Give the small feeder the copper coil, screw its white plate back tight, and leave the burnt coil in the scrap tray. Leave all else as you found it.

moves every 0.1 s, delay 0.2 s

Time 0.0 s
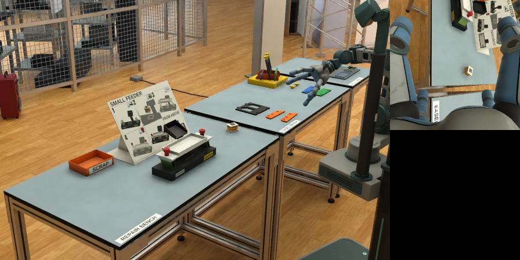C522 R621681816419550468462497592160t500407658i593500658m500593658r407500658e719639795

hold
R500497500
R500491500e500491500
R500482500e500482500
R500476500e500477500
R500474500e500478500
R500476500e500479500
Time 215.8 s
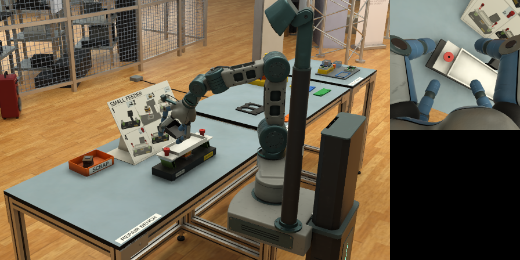C522 R475694719451580536567508574090t500446657i554500657m500554657r446500657e574620689

R506489496514494508500
R504492497511496506500
hold
R500499500501500501500
hold
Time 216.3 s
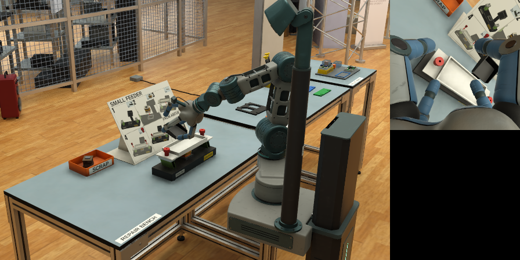C522 R478689718438564545559500581090t500446657i554500657m500554657r446500657e582621691

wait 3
R500501500
hold
R500501500
hold
hold
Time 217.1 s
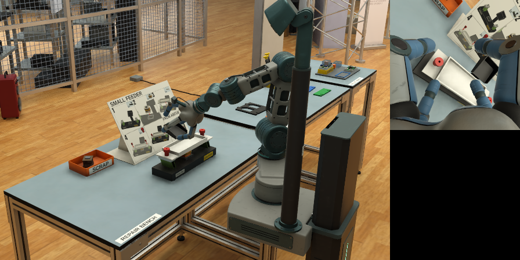C522 R478689718438564546559500580090t500446657i554500657m500554657r446500657e582621691

hold
hold
hold
hold
hold
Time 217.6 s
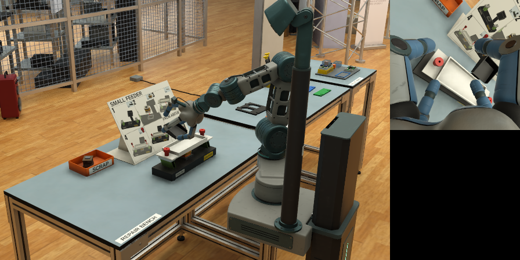C522 R478689718438564546559500580090t500446657i554500657m500554657r446500657e582621691

hold
hold
hold
hold
hold
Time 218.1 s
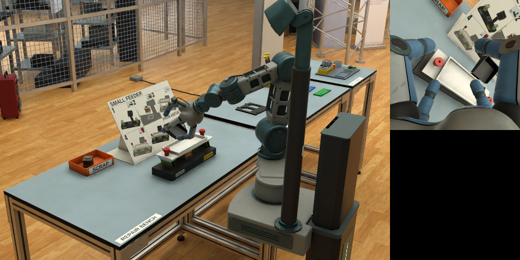C522 R478689718438564546559500580090t500446657i554500657m500554657r446500657e582621691

done
